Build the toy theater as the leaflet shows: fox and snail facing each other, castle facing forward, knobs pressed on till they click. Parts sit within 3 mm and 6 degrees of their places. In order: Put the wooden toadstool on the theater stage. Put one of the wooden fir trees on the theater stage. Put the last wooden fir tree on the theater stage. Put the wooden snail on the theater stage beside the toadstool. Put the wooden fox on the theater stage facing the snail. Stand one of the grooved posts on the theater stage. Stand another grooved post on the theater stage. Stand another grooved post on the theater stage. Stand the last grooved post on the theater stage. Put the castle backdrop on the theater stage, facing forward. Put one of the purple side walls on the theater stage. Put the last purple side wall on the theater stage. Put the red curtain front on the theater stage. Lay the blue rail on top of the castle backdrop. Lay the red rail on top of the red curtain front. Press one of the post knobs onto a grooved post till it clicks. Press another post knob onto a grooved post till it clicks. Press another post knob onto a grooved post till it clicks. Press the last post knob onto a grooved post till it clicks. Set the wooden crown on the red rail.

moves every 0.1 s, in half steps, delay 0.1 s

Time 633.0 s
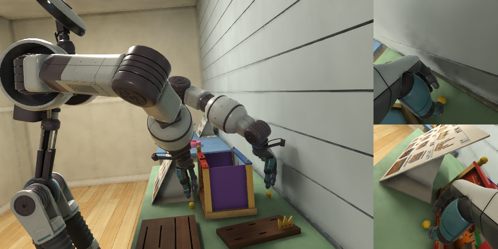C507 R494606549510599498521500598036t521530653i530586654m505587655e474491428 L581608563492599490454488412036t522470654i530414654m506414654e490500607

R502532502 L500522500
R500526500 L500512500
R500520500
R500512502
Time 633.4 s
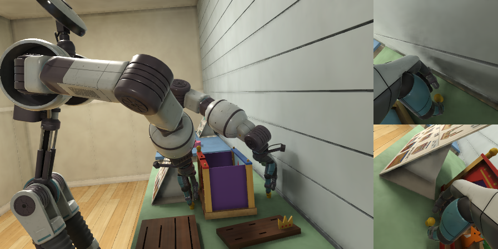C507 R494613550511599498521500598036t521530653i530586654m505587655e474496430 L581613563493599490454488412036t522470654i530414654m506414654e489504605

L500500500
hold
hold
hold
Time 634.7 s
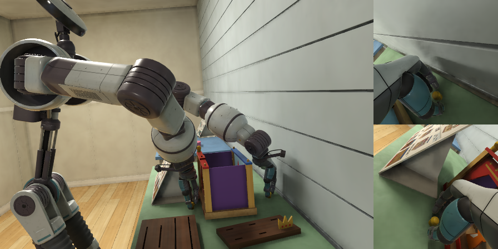C507 R494617550507600498522500598036t521530653i530586654m505587655e475498432 L580617563492600494454492411036t522470654i530414654m506414654e489506602

R500506500 L500510500
R500506500 L500506500
L500502500
R498502500 L500502500
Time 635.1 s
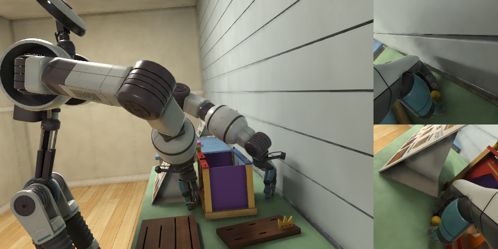C507 R494618550507600498522500598036t521530653i530586654m505587655e475499432 L580619563492600495454492411036t522470654i530414654m506414654e488508601

hold
hold
hold
R500502500
R502504500 L500498502i501500500
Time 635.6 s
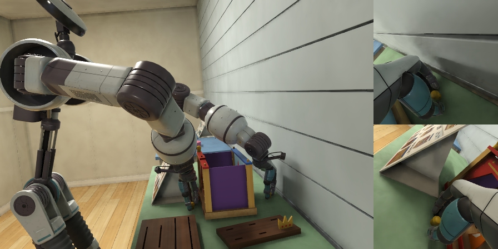C507 R494618550507600498522500598036t521530653i530586654m505587655e475500432 L580619563492600495454492411036t522470654i529414654m506414654e488508601

R502504502
hold
hold
hold
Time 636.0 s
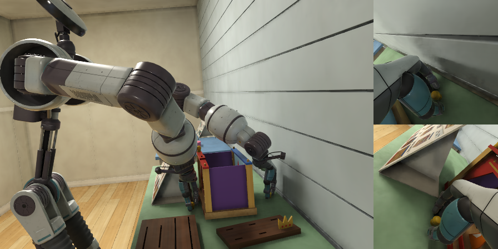C507 R494619551507600498522500598036t521530653i530586654m505587655e475500432 L580619563492600495454492411036t522470654i530414654m506414654e488508601

Rt500502500i500499500m500497500 Lt500496500i499502500m500502500
Rt500505500i500496500m500495500 Lt500494500i499504500m500505500
Rm500495500 Lt500494500i500504500
Rt500504500i500496500m500495500 Lt500495500i500505500m500505500
Rt500504500i500496500m500495500 Lt500495500i500505500m500505500
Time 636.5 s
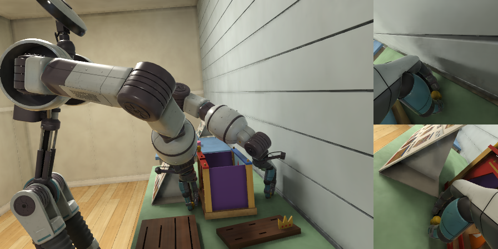C507 R494619551507600498522500598027t522534653i530582654m505582655e475500432 L580619563492600495454492411026t522465654i530418654m506418654e488508601

Ri500496500m500495500 Lt500495500i500505500m500505500
Rt500504500i500496500m500495500 Lt499495500i500505500m500505500
Rt500504500i500496500m500495500 Lt499495500i500505500m500505500
Rt500504500i500496500m500495500 Lt500500499i500499500m500505500
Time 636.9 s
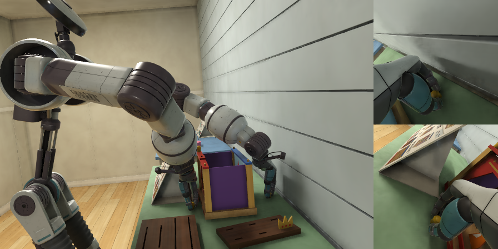C507 R494619551507600498522500598018t522538653i530577654m505575655e475500432 L580619563492600495454492411016t521460654i530423655m506424654e488508601

Rt500504500i500496500m500494500 Lm500505500
Rt499499500i500496500m500494500 Lt501495499i500504499m500500499
Rt500501500i499500500m500499500 Lt501492499i500506499m500499499
Rt500505498i499499499m501500499 Lt500493499
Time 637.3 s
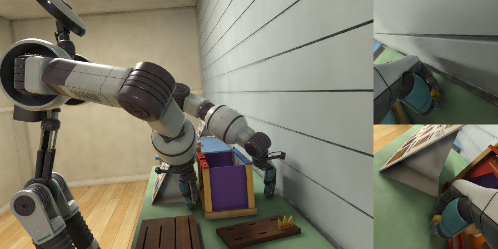C507 R494619551507600498522500598011t522540654i530573655m505569655e475500432 L580619563492600495454492411012t522458653i530424655m506428654e488508601

Rt500507498
Ri500497499m500499499 Lt500498499
Rm500497499 Lm500501500
Lt501497499
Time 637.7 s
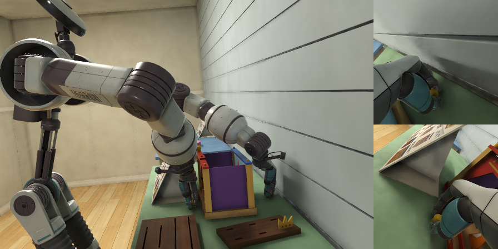C507 R494619551507600498522500598010t522542653i530574654m506571655e475500432 L580619563492600495454492411010t521456653i530425655m506427654e488508601

Li500502499
Rm500498499
hold
Rt500505499
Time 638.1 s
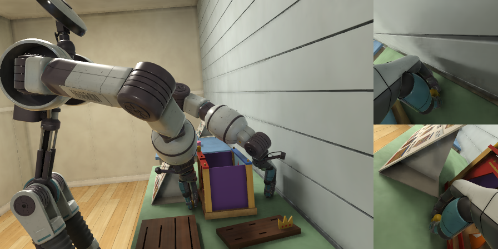C507 R494619551507600498522500598009t522542653i530574654m506570655e475500432 L580619563492600495454492411010t521456653i530425654m506427654e488508601

hold
Ri500497499
hold
R500494498 L500492500
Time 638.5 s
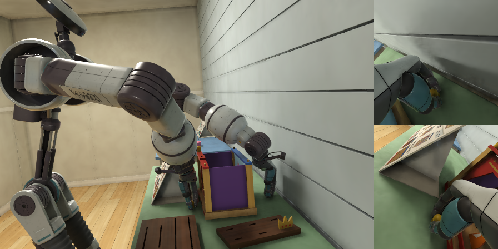C507 R494619551507600498522500598009t522542653i530573654m506570654e475500432 L580619563492600495454492411010t521456653i530425654m506427654e488508601

R500486498 L500482500
R498474498 L500470500
R496466498 L496466500
R494454498 L496456502
